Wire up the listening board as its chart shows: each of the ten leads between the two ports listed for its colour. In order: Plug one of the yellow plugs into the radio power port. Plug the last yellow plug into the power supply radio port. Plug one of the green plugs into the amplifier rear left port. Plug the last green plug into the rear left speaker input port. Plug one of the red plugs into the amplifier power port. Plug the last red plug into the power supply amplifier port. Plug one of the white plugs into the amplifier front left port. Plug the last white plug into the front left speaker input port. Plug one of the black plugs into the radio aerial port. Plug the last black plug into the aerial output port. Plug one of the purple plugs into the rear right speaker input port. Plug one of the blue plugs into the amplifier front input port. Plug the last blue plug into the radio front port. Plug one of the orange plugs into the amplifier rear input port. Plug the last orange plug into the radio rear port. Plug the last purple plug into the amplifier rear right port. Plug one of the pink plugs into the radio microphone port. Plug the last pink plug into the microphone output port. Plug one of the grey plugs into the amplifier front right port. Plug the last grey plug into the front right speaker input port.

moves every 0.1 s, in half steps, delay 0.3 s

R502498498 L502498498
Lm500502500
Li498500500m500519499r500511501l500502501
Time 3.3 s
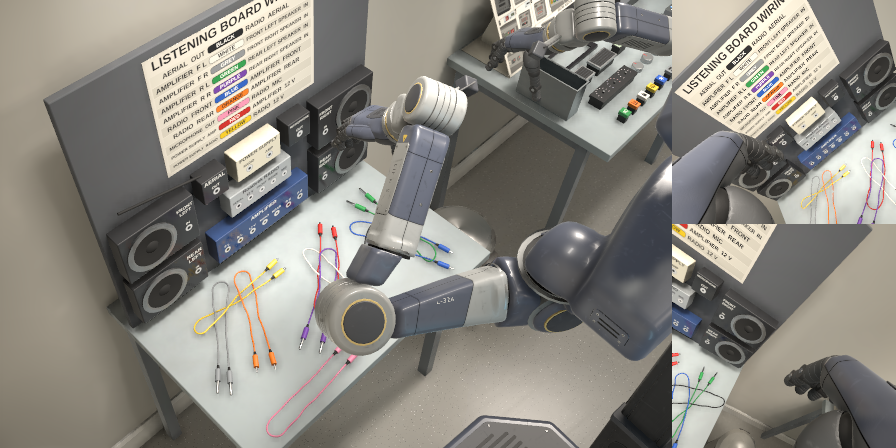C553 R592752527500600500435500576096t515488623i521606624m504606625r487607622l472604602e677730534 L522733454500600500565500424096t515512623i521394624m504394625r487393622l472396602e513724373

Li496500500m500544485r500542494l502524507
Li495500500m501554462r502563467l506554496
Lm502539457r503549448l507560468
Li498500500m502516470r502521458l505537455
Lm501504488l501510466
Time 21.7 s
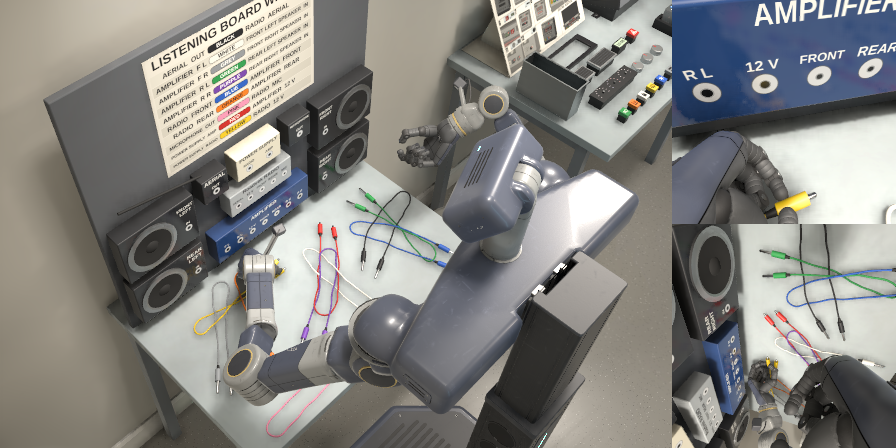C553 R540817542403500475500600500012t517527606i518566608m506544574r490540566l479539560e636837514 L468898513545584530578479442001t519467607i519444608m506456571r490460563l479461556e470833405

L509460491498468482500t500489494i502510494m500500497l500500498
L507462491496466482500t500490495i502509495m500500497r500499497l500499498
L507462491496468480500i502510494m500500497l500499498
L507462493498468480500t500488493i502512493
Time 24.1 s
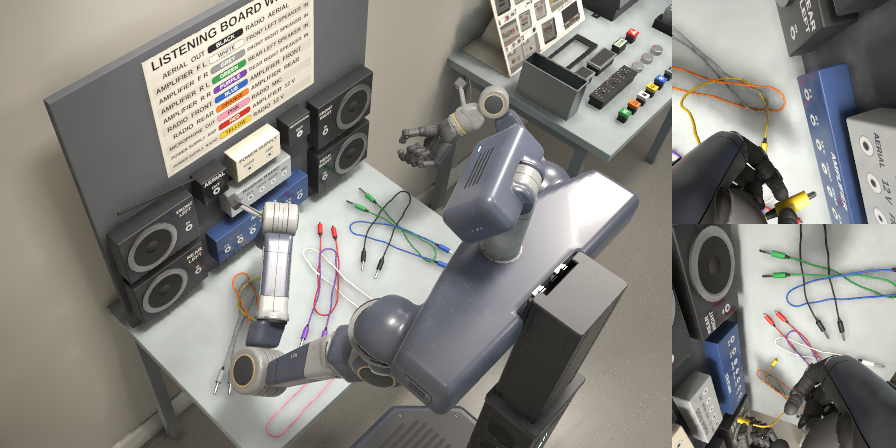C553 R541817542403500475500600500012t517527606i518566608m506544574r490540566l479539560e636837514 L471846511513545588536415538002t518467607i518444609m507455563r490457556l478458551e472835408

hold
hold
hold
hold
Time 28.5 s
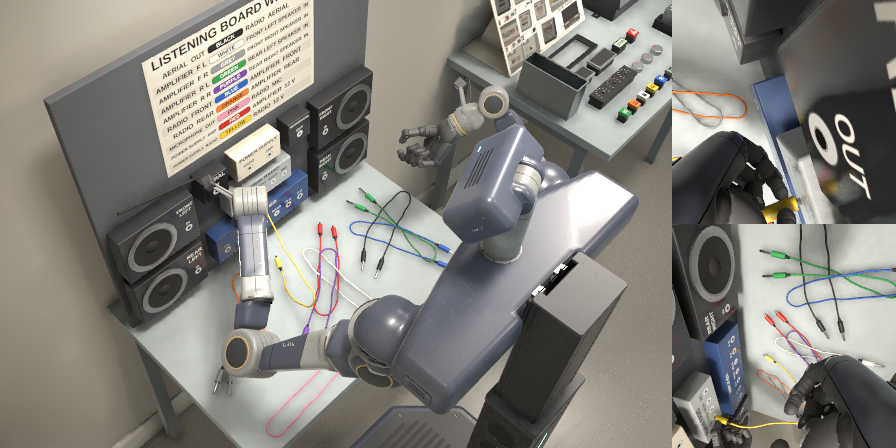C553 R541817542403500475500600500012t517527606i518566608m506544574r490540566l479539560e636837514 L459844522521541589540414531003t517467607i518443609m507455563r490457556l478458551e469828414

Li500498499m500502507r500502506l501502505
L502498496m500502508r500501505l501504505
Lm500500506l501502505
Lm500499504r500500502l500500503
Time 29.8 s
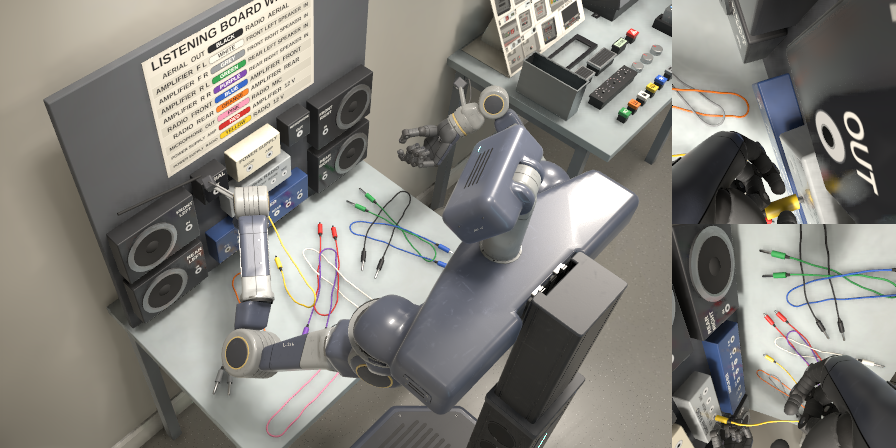C553 R541817542403500475500600500012t517527606i518566608m506544574r490540566l479539560e636837514 L461844521519542589538414533007t517469606i518438608m507457574r490459565l478461559e469828414

L502500496
hold
hold
hold
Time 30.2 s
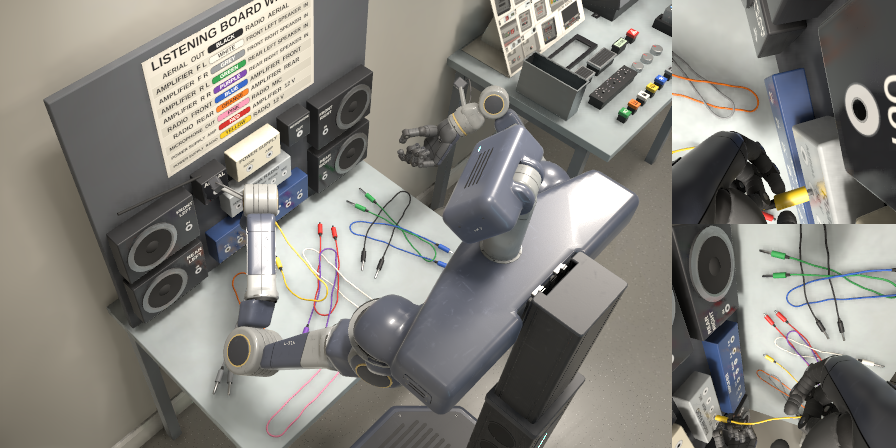C553 R541817542403500475500600500012t517527606i518566608m506544574r490540566l479539560e636837514 L463844520515544589535414536007t517469606i518437608m507457574r490460566l478461559e469829415

Lt500498500i500502500
Lt500495500i500505500
Li501505500
Li500500499
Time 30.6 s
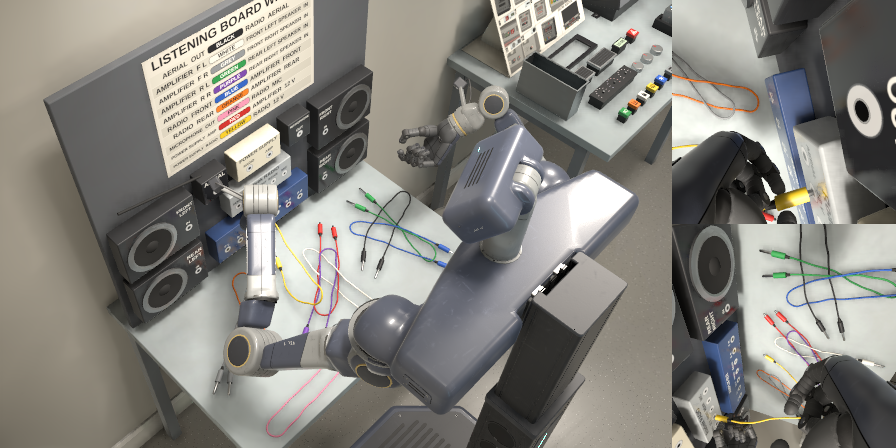C553 R541817542403500475500600500012t517527606i518566608m506544574r490540566l479539560e636837514 L463844520515544589535414536007t517469606i518437608m507457574r490460566l478461559e469829415

Lt501500500
Lt501498497i501506497m500500499r500500499
Lt501493495i502511495m500500497r500500497l501500497
Lt501490494i502513494
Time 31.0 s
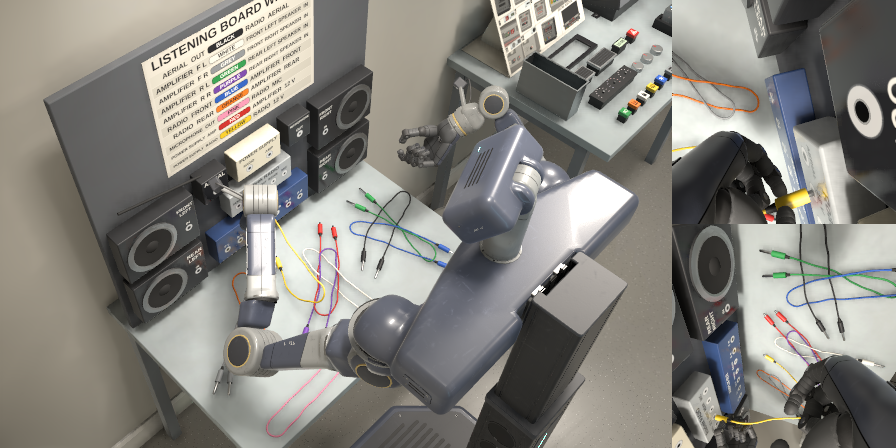C553 R541817542403500475500600500012t517527606i518566608m506544574r490540566l479539560e636837514 L463844520515544589535414536001t517465607i518441608m507457574r490460566l478461559e469829415

Lm500500497r500500497
Lt501487493i503513493m500500497r500500497l501499497
Lm500500497
Lt501486492i503514492m500500497r500500497l500499498
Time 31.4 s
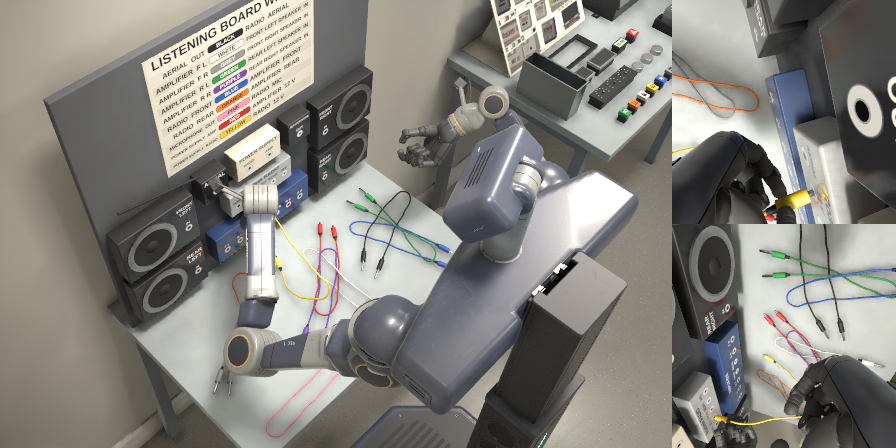C553 R541817542403500475500600500012t517527606i518566608m506544574r490540566l479539560e636837514 L463844520515544589535414536001t518465606i518442607m507457572r490460563l479461557e469829415

Lm500500497r500499497l500500498
Lm500500497l500500498
Lt501485491m500500497r500499498l500499498
Li503515491m500500497r500499498
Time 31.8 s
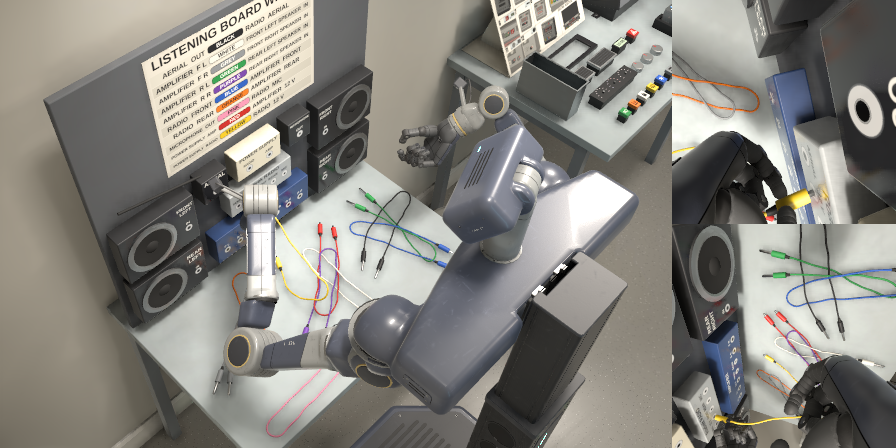C553 R541817542403500475500600500012t517527606i518566608m506544574r490540566l479539560e636837514 L463844520515544589535414536001t518465606i518442608m507457568r490460560l479460554e469829415

L498498500m500499498l500499499
L497498504t501484490i503516490r500499499l500499499
L493494505500500500500t501483489m500499499r500499499
L493490505i503517489r499499499
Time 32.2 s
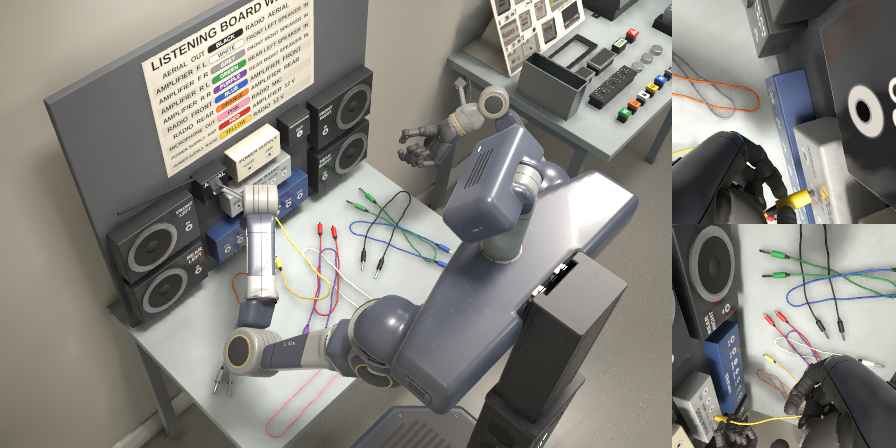C553 R541817542403500475500600500012t517527606i518566608m506544574r490540566l479539560e636837514 L463844520515544589535414536001t518465607i519442608m507456564r490459557l478459552e469829415

L490490503
L490490503
L490492503
L491494505
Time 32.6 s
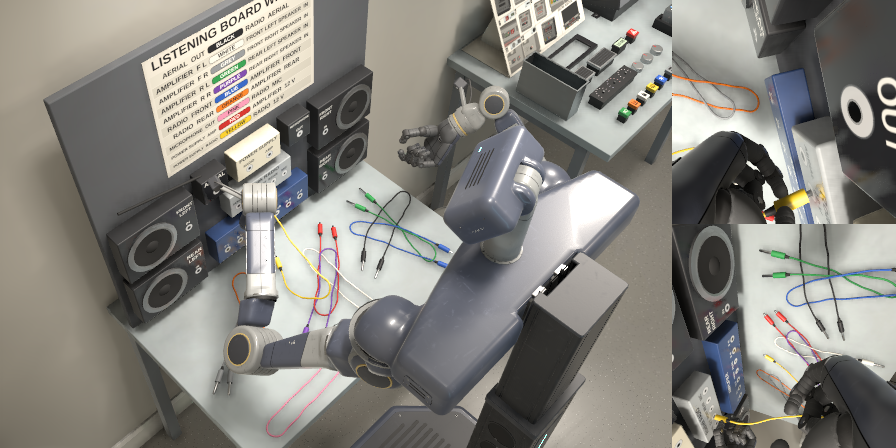C553 R541817541403500475500600500012t517527606i518566608m506544574r490540566l479539560e636837514 L463843521516544588535414537001t517465606i519442608m507455563r490458556l478458551e469828415

L495496509
L497500512
L497500512
L495498511
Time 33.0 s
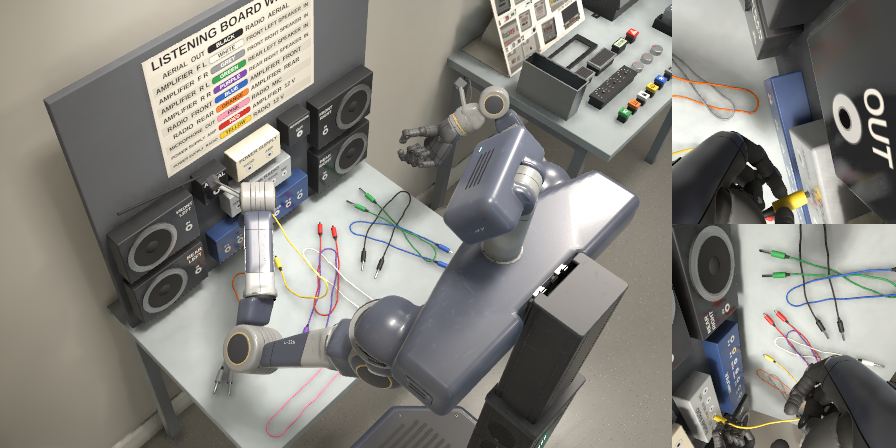C553 R541817541403500475500600500012t517527606i518566608m506544574r490540566l479539560e636837514 L462843521516544588535414537001t516465606i518442608m507455563r489458556l478458551e469828416

L493496509t505484490r500499500
L491492505
L489492505
L487492508
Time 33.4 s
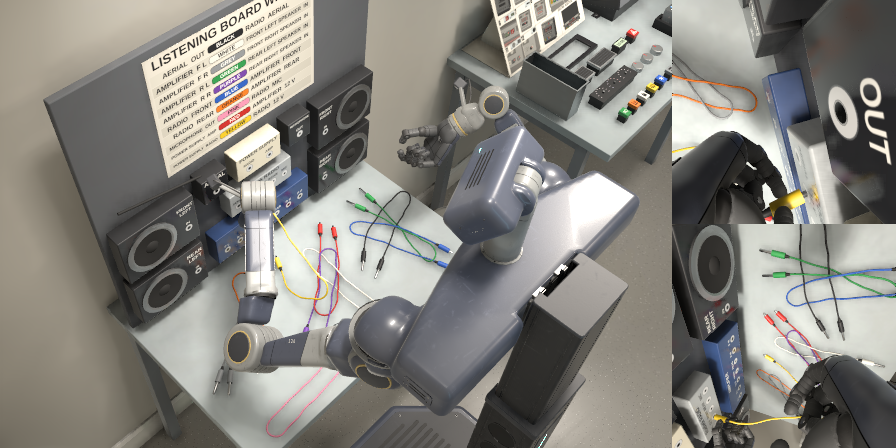C553 R541817541403500475500600500012t517527606i518566608m506544574r490540566l479539560e636837514 L462844522516544588535414537001t516464606i518442608m507455563r489458556l478458551e469828417

hold
hold
hold
Lt504485492
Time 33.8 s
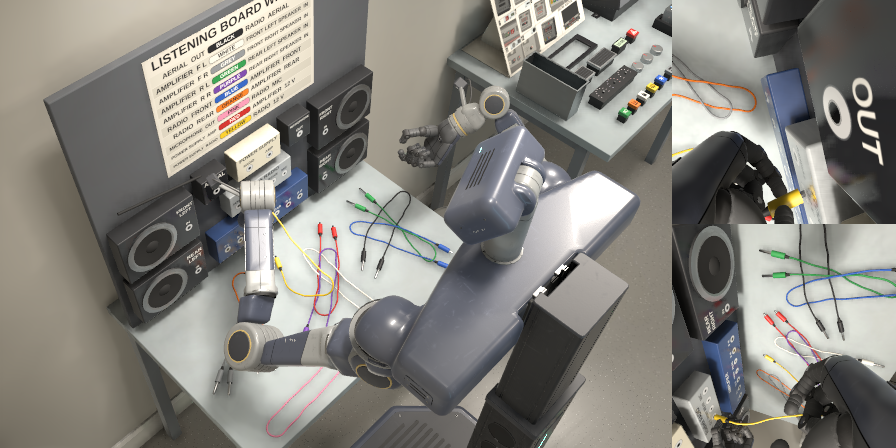C553 R541817541403500475500600500012t517527606i518566608m506544574r490540566l479539560e636837514 L462844522516544588535414537000t516464605i518442608m507455563r490457556l478458551e469827417

hold
hold
hold
hold
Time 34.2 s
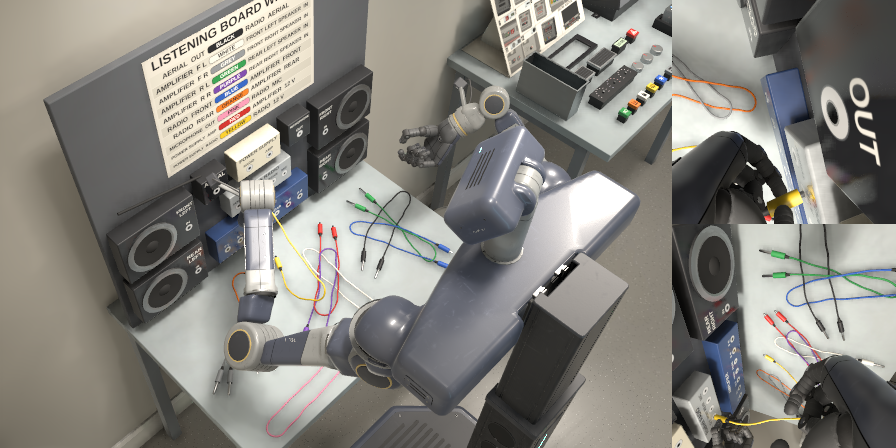C553 R541817541403500475500600500012t517527606i518566608m506544574r490540566l479539560e636837514 L462844522516544588534414537000t516464605i518442608m507455563r490457556l478458551e469827417

hold
hold
L496496500t504487494i503516490
L500498498t502495497i502507496
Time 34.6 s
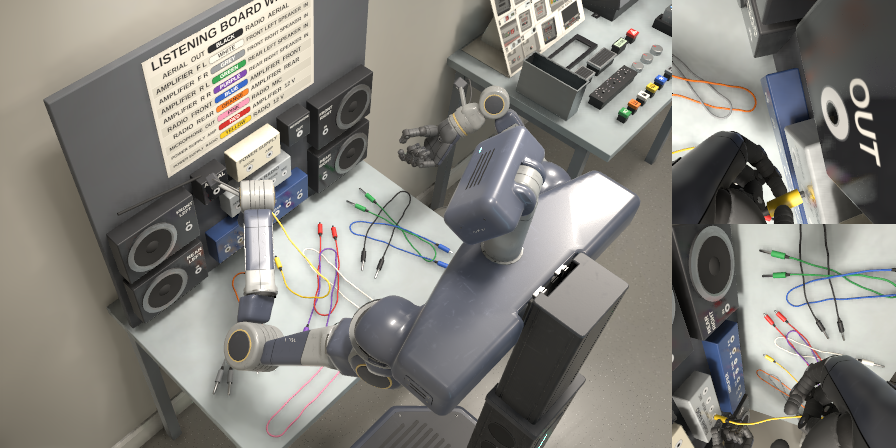C553 R541817541403500475500600500012t517527606i518566608m506544574r490540566l479539560e636837514 L462844522516544588534414537000t516464605i518442608m507455563r490457556l478458551e469827417

L502498498t500501500i499500500
Lt499502500i499498500
Lt499504502i499497500
Lt500503500i500497500
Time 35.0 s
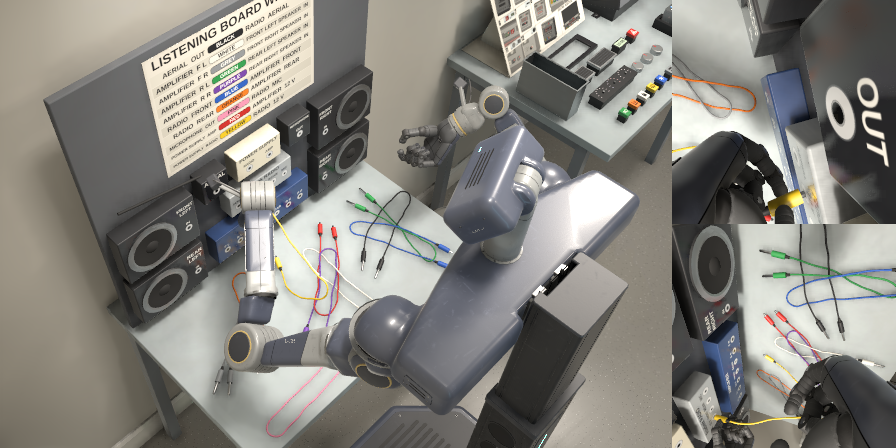C553 R541817542403500475500600500012t517527606i518566608m506544574r490540566l479539560e636837514 L462844522516544588535414537000t517464605i519442609m507455563r490457556l478458551e469828416

Lt500501500
hold
hold
L503500494
